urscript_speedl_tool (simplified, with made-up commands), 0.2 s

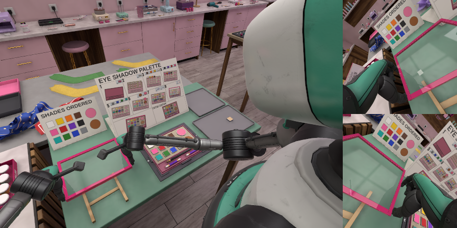R -165 608 438, 0 100 1, -55 0 83, 46, tips 11 5 124, 13 88 125, 6 44 73, -10 41 65, -22 39 58. L -364 609 300, 0 100 -1, 57 0 -82, 45, tips 11 -6 124, 13 -89 125, 6 -44 73, -10 -41 64, -21 -39 59. Base. Camera 658, 2 66 75, 100 -3 0

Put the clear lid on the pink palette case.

right: speedl(in_tool([-0.047, -0.079, -0.005, 0.00, 0.00, 0.00]), a=5)
right: rq_move(128)
right: set_thumb([0.000, 0.000, 0.000])
right: set_index([0.000, 0.000, 0.000])
right: set_middle([0.000, 0.000, 0.000])
right: set_ring([0.000, 0.000, 0.000])
right: set_little([0.000, 0.000, 0.000])
left: speedl(in_tool([0.043, 0.073, -0.005, 0.00, 0.00, 0.00]), a=5)
left: rq_move(131)
left: set_thumb([0.000, 0.000, 0.000])
left: set_index([0.000, 0.000, 0.000])
left: set_middle([0.000, 0.000, 0.000])
left: set_ring([0.000, 0.000, 0.000])
left: set_little([0.000, 0.000, 0.000])
set_base([0.000, 0.000, 0.00])
